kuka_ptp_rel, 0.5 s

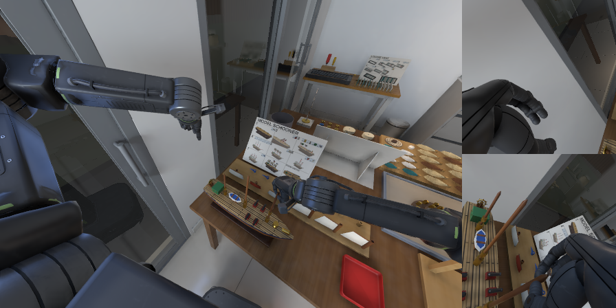R joints 79 38 -98 122 39 -59 63, 461 -20 1034, 6 4 -100, 82 57 7, 0, tips 15 29 90, 16 45 91, 6 37 54, -8 35 49, -18 34 44. L joints 140 56 -135 125 71 -81 108, 490 288 1202, 8 -1 -100, -74 -67 -5, 26, tips 12 -21 104, 19 -59 106, 6 -59 105, -8 -34 55, -18 -33 50. Torso joints 842. Base. Camera 131 30 1516, 67 26 -69, 35 -94 0

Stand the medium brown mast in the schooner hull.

R: PTP_REL {A1 -1.57, A2 -0.55, A3 -0.41, A4 -0.50, A5 -2.06, A6 0.18, A7 0.70}
